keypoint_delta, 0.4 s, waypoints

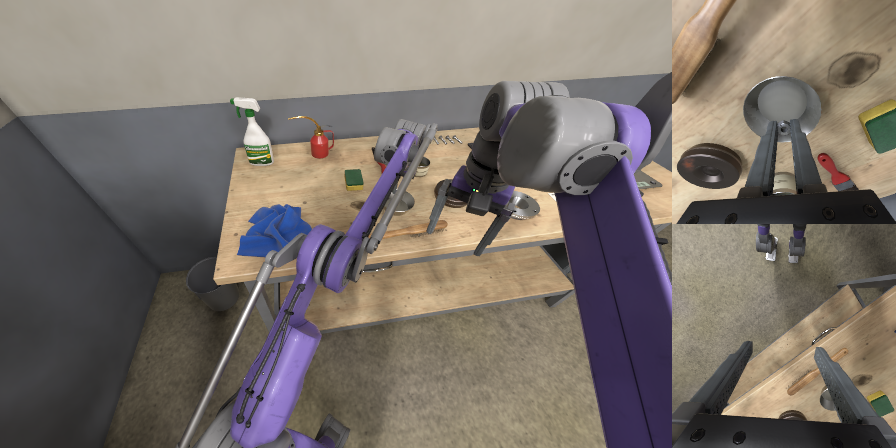R 224 384 317, 0 100 0, -81 0 58, 80. L 210 579 681, 10 97 22, -91 0 41, 15. Camera 1558, 0 74 68, 100 0 0

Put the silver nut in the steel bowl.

R499500500 L502507499514500494487500506
